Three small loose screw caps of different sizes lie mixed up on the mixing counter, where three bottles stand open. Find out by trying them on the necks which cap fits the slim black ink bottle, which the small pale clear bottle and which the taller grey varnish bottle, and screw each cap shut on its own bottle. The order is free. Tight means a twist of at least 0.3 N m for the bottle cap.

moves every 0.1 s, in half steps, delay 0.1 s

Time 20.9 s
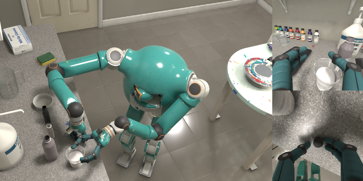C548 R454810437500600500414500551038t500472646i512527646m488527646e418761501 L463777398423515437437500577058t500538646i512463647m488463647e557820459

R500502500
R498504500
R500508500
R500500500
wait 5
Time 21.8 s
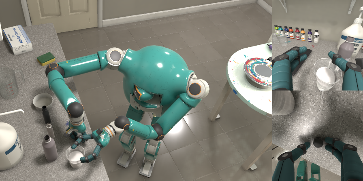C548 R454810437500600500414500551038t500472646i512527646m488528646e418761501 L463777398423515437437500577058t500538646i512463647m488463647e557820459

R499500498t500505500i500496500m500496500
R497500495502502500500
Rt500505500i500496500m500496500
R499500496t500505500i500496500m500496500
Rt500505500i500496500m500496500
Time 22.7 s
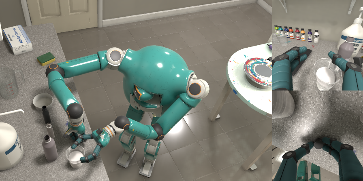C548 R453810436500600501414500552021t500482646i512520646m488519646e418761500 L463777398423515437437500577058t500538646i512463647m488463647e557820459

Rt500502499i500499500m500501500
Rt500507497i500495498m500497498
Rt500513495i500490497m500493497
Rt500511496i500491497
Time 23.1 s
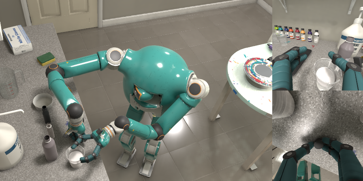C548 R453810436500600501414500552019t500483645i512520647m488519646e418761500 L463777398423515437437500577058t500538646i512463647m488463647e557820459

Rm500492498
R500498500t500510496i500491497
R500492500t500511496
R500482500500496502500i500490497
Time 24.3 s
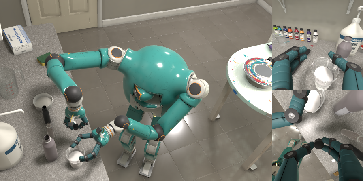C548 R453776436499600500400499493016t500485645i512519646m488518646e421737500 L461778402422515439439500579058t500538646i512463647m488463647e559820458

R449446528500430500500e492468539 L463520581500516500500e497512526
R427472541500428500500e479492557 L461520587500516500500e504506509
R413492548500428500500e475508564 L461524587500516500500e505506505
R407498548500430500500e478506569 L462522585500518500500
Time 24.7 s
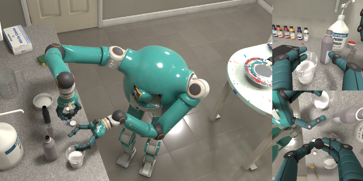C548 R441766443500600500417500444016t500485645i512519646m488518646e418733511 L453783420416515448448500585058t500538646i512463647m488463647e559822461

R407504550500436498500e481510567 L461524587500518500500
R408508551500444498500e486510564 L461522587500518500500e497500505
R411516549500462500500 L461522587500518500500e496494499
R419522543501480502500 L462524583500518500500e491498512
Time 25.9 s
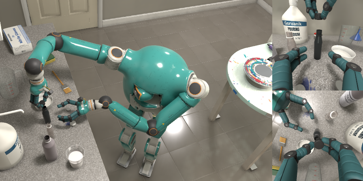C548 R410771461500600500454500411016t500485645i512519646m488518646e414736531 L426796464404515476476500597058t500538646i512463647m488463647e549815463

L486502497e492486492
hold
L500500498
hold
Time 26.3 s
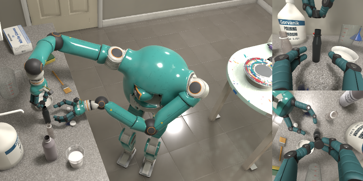C548 R410771461500600500454500411016t500485645i512519646m488518646e414735531 L423797464404515477476500597058t500538646i512463647m488463647e548813462

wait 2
R500500502 L494504499t500495500i500505500m500505500
R500500506 L485506496
R500500506 L473510493t500495500i500505500m500505500e483480496
R500500506 L465512491t500492499i500506499m500506499e478470490
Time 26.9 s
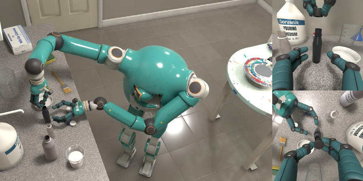C548 R410771462500600500454500411016t500485645i512519646m488518646e414735532 L420798463404515476476500597049t500533646i512468647m488468647e546811462

R501500504 L462512488t500499500i500501500m500501500e476470498
L465508491t500501500i500501500m500501500e476474506
L475504494t500502500i500499500m500499500
L485502496
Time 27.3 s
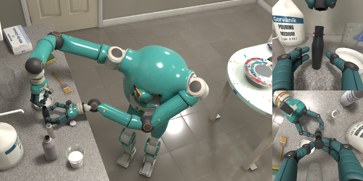C548 R410771462500600500454500411016t500485645i512519646m488518646e414735533 L414800461404515476476500597045t500532646i512470647m488470647e542807462

L492502498
hold
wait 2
L500500500t500495500i500505500m500505500
L498500501
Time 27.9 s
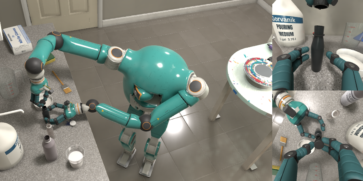C548 R410771462500600500454500411016t500485645i512519646m488518646e414735533 L412800460404515476476500597045t500532645i512469646m488469646e541805463

Rt500513495i500487495 L496500501t500495500i500505500m500505500
Lt500495500i500505500m500505500
Lt500495500i500505500m500505500
Lt500495500i500505500m500505500
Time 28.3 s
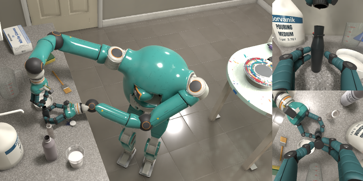C548 R410771462500600500454500411016t500484645i512518646m488517646e414735533 L411800461404515476476500597034t500526645i512475646m488475646e540805463

Lt500501500i500501500m500499500
L500504500t500490497i500507498m500507498
Lt500479492i500514495m500515495
Lt500472487i500520492m500521492
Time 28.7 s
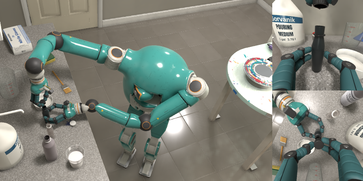C548 R410771462500600500454500411016t500484645i512518646m488517646e414735533 L411800461404515476476500597030t500524646i512478647m488477647e540805463

Lt500474488i500520492m500521492
Lt500474488i500521492m500522492
hold
R500508500 L500504500
R498524501
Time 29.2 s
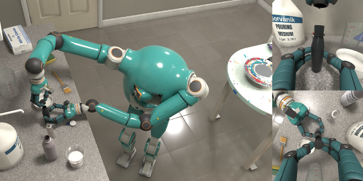C548 R410771462500600500454500411016t500484645i512518646m488517646e414735533 L411800461404515476476500597027t500522645i512478646m488478646e540805464

R498532501 L500506500
R500530500
R500520500 L500506498
hold
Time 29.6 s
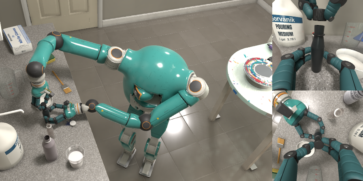C548 R410777462500600500454500411016t500484645i512518646m488517646e414736534 L412800461404514477476500597027t500522645i512478646m488478646e540805464

hold
R500500500
hold
R500502500
R498504500
R498508500
R498510500
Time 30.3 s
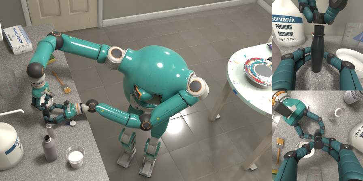C548 R410778462500600500454500411016t500484645i512518646m488517646e414737534 L412800461404514477476500597027t500522645i512478646m488478646e541805464

R500512500
R500500500
hold
hold
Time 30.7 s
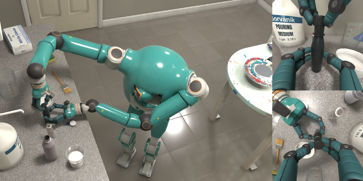C548 R410778463500600500454500411016t500484645i512518646m488517646e414737535 L412800461404514477476500597027t500522645i512478646m488478646e541805464

hold
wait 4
R500502500
hold
R498504500
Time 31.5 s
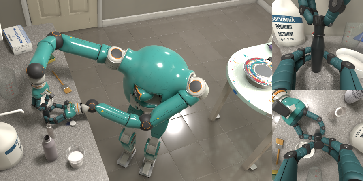C548 R410778463500600500454500411016t500484645i512518646m488517646e414737535 L412800461404514477476500597027t500522645i512478646m488478646e541805464

hold
hold
R500502500502500500500
R500500500
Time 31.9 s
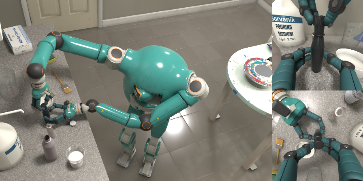C548 R410779463500600500454500411016t500484645i512518646m488517646e414737535 L412800461404514477476500597027t500522645i512478646m488478646e541805464

R499498498
R500498498
R502498499
R502502499
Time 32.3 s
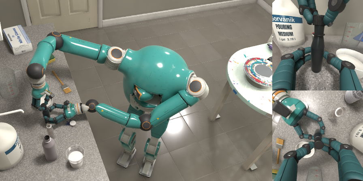C548 R410778462500600500454500411016t500484645i512518646m488517646e414737534 L412800461404514477476500597027t500522645i512478646m488478646e541805464

R500508498
R500512500
R500500500
R498500500
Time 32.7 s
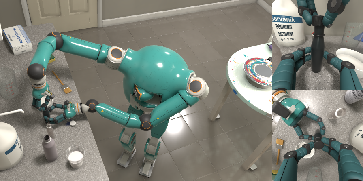C548 R410779462500600500454500411016t500484645i512518646m488517645e414737534 L412800461404514477476500597027t500522645i512478646m488478646e541805464

hold
hold
hold
hold
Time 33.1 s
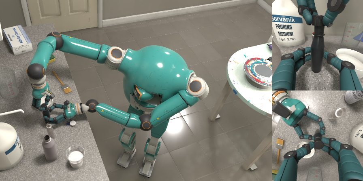C548 R410778462500600500454500411016t500484645i512518646m488517645e414737534 L412800461404514477476500597027t500522645i512478646m488478646e541805464

hold
R498500500i500489496m500490497
R498496500
R498496501
R499498504
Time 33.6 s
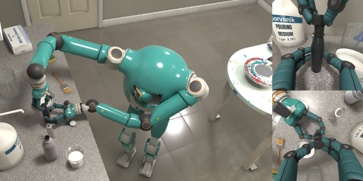C548 R410778462500600500454500411016t500484645i512518646m488517646e414737534 L412800461404514477476500597027t500522645i512478646m488478646e541805464

R499504504
R500508502
R498512500
R498512500
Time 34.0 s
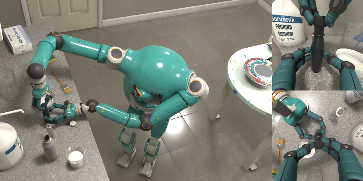C548 R410779463500600500454500411016t500484645i512518646m488517646e414737535 L412800461404514477476500597027t500522645i512478646m488478646e541805464

R498512500
R500512500
R500512500
R500500500
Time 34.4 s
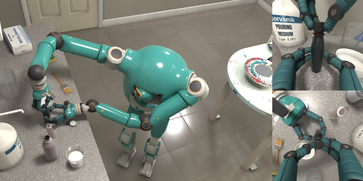C548 R410781463500600500454500411016t500484645i512518646m488517646e414737535 L412800461404514477476500597027t500522645i512478646m488478646e541805464

R498500500 L499508498
hold
hold
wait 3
R498502500500516500500t500521490i500483494m500484494
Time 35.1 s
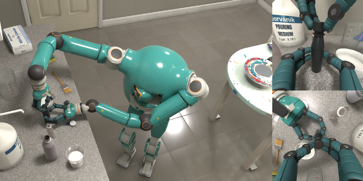C548 R410781463500600500454500411016t500484645i512518646m488517646e414737535 L412800461404514477476500597027t500522645i512478646m488478646e540805464

R498502500500540500500t500524488i500481493m500482493
R498504500500562500500m500481492
R500504500500578500500t500524488
R500504500500588500500
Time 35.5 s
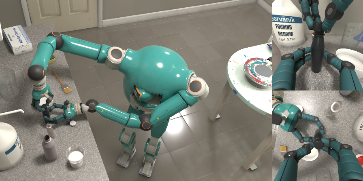C548 R410781463500600500427500432015t500485645i512517645m488517646e414737535 L411800461404514477476500597027t500522645i512478646m488478646e540805464

R500504500500590500500
R500504498500590500500
R500504498500590500500
R499502498500592500500
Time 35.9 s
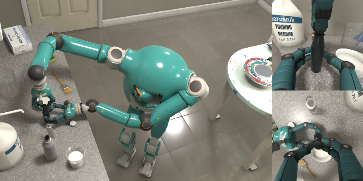C548 R410781462500600500402500483015t500485645i512517645m488517646e414738535 L411800461404514477476500597027t500522645i512478646m488478646e540805464

R498504500500592500500
R498504500500590500500
R498504500500590500500
R499504498500590500500
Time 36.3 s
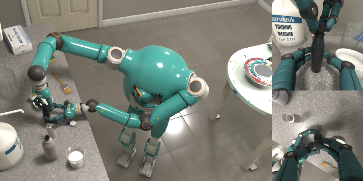C548 R410781462500600500412500548015t500485645i512517645m488517646e414738534 L412800461404514477477500597027t500522645i512478646m488478646e540805464

R499504498500590500500
R498504500500590500500
R498504500500590500500
R496504499500590500500
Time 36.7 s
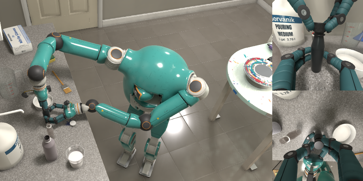C548 R410781462500600500461501592015t500485645i512517645m488517646e413738534 L412800461404514477477500597027t500522645i512478646m488478646e540805464

R496504499500590500500
R498504500500590500500
R498504500500590500500
R498504500500590500500
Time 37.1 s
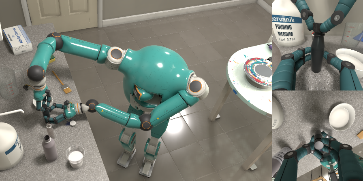C548 R410781461500600499526501597015t500485645i512517645m488517645e413738534 L412800461404514477477500597027t500522645i512478646m488478646e540805464

R498504500500590500500
R498504501500590498500
R498504501500588498500
R498504501500580500500
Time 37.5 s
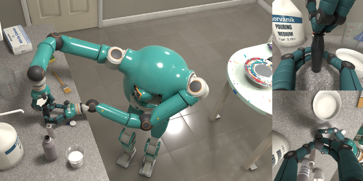C548 R409781462500600499580500560015t500485645i512517645m488517645e413738534 L412800461404514477477500597027t500522645i512478646m488478646e541805464

R500504500500568500500
R500504500500540500500
R500504500500514500500
hold
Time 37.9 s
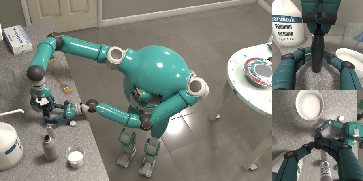C548 R409782462500600499599500516015t500485645i512517645m488517645e413738535 L412800461404514477477500597027t500522645i512478646m488478646e540805464

hold
R500504500500520500500
R500504500500542500500
R498504500500550500500
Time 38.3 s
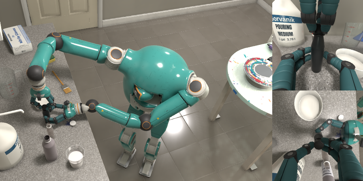C548 R409782462500600499600500505015t500485645i512517645m488517645e413738535 L412800461404514477477500597027t500522645i512478646m488478646e541805464

R498504500500546500500
R500504500500542500500
R500504500500538500500
R498504500500534500500
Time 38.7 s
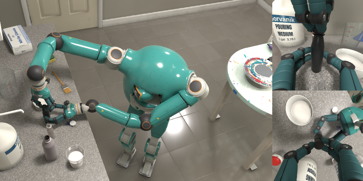C548 R409782462499600499597500475015t500485645i512517645m488517645e413738535 L412800461404514477477500597027t500521645i512478646m488478646e540805464

R498502500500532498500
R500502500500532498500 Lt500475490i500522492
R500504500500530500500
R500504500500522500500
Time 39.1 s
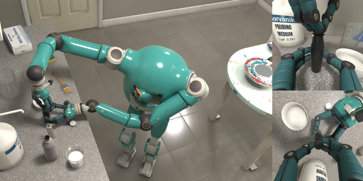C548 R409782462500600500588500453015t500485645i512517646m488516645e413738535 L411800461404514477477500597027t500521644i512478646m488477646e541805464

R500502500500514500500
R498502500500512500500 Lt500476490i500523491m500524491
R498502500500512500500
R500502500500512500500
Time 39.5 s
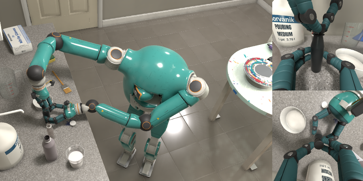C548 R409782462500600500582500442015t500485645i512517646m488516645e413738535 L412800461404514478477500597027t500521644i512477647m488477647e541805463

R500502500500512500500
R498500500500498500500
hold
hold
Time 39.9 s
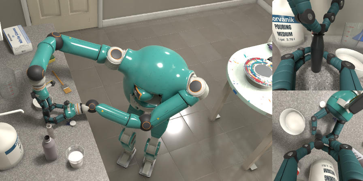C548 R409782462500600500580500441015t500485645i512517646m488516645e413738535 L411800461404514478478500597027t500521644i512477647m488477647e541805463

hold
R500502500500504500500
R500502500500502500500t500519491i500486495m500486495 L501506496t500482493i500518493m500518493
R498500500500492500500t500507498i500495499m500495499 L501502496t500494498i500506498m500506498
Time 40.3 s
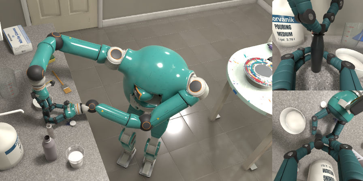C548 R409782462500600500580500441015t500485645i512517646m488517645e413738535 L412800461404514478477500597027t500521644i512477647m488477647e541805463

R498500500500486500500t500499500i500501500m500501500 L499498496t500501500i500499500m500499500
R500502500500484500500t500498500i500502500m500502500 Lt500502500i500498500m500498500
R500502500500484500500t500497500i500503500m500502500 Lt500503500i500497500m500497500
Rt500496500i500504500m500503500 Lt500503500i500496500m500496500
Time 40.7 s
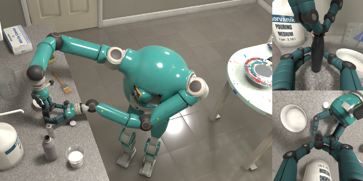C548 R409782462500600499586500449020t500482646i512519646m488519646e413738535 L411800461404515477477500597032t500524645i512476647m488475647e540805463

R500500500500496500500t500486500i500512500m500512500 Lt500512500i500490500m500490500
R500490500500488500500t500488500i500510500 L504500501t500511501m500492500
R500478500500474500500i500506500m500507500 L514498503t500508501
R503466503500456500500 L535494509
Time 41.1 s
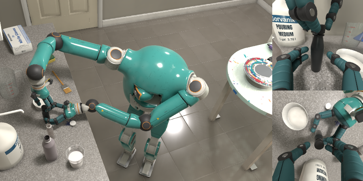C548 R409779462500600499592500460043t500470646i512530646m488530646e413738535 L413800461404515476476500597052t500535645i512466647m488466647e541806463

R509460506502438500500 L557492512
R519470513502424500500 L576490511e552542476
R528486520500414500500 L583488505e557540471
R531494524500410500500 L581492482500498500500e559534463
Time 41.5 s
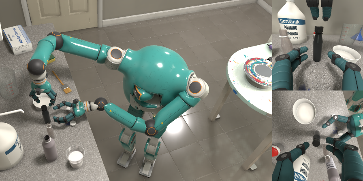C548 R412773464500600500600500504044t500469646i512530646m488530646e414737535 L425798463404515476476500597053t500536646i512466647m488466647e548812460

R532498527500410500500 L572498452500496500500e559524455
R534500527500410500500 L563502425500496500500e559514449
R534500527502410499500 L555502415500496500500e557504448
R534502527502410499500 L541502428500496500500e545500460
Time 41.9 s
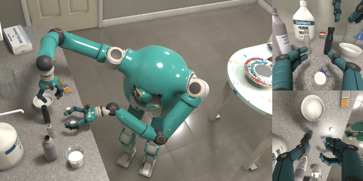C548 R419773470500600499576501566044t500469646i512530646m488530646e414736541 L440797452405515474474500596053t500536646i512466647m488466647e561818451

R532504527500410500500 L526502453500496500500e529498474
R530516526500410500500 L512502476e513500489
R528530522500408498500
R522550518502410499500
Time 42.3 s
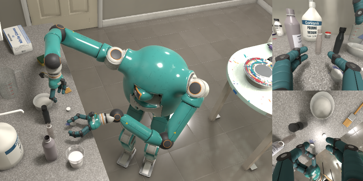C548 R426775476500600500518500598044t500469646i512530646m488530646e416734546 L445797443405515472472500596054t500536646i512466647m488466647e568817445

R521566516500410500500
R519574515500410500500
R519574515500410500500
R519572515500412498500
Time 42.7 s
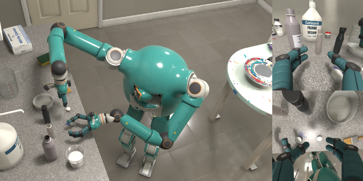C548 R430789479500600500453500588044t500469646i512530646m488530646e417734551 L445797443405515472472500596054t500536646i512466647m488466647e568818445

R515566512500418500500
R512552509500438500500
R509534506498458500500
R505516503498478500500
